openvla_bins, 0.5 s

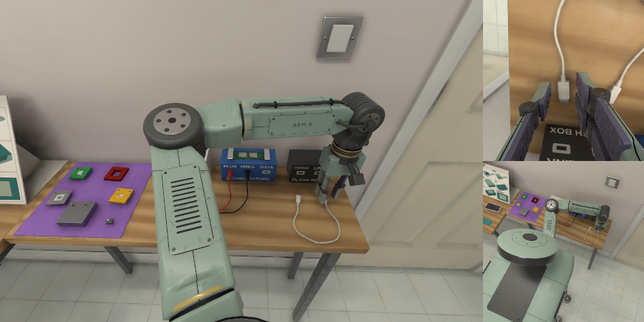R 240 88 612, 0 75 66, -99 7 -8, 29. Base. Head 0 41. Camera 517, 0 -75 -66

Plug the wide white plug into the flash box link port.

128 134 135 128 125 126 62 128 128 128 128 128
